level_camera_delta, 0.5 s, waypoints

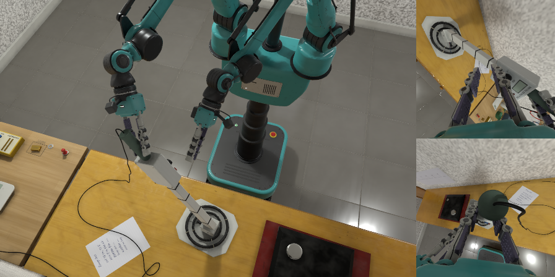R -204 845 462, 19 69 -70, -82 50 27, 30. L -55 941 493, -35 67 -66, -28 -74 -60, 29. Camera 2173, 0 86 51, 100 0 0

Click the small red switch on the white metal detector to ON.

R500500500500500501492 L483514476
